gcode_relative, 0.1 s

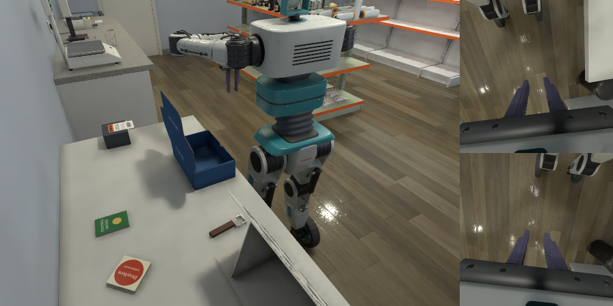R 411 -159 928, -1 -1 -100, 1 100 -1, 34. L 416 100 928, 0 2 -100, 0 100 2, 34. Base. Camera -884 687 1522, 75 -33 -58, -41 -91 -1

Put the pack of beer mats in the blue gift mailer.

M100 (base) -20.7 0.0 0.0
